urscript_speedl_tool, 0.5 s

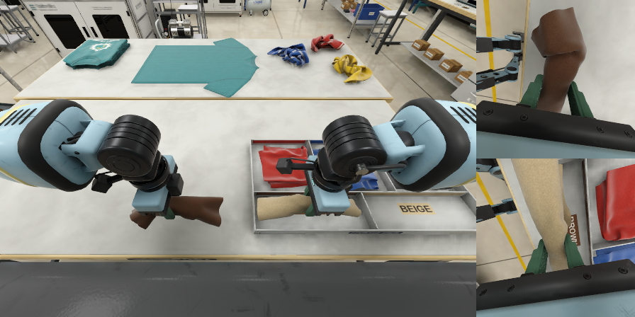R 168 416 185, 0 100 0, 0 0 100, 28. L -158 416 185, 0 100 0, 0 0 100, 42. Base. Head 0 52. Camera 1361, 0 79 62, 100 0 0

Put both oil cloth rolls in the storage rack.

speedl(in_tool([0.000, 0.000, 0.000, 0.00, 0.00, 0.00]), a=5) # right
rq_move(213) # right
speedl(in_tool([0.000, 0.000, 0.000, 0.00, 0.00, 0.00]), a=5) # left
rq_move(180) # left
set_base([-0.002, -0.006, 0.000])
set_head([0.00, 0.00])
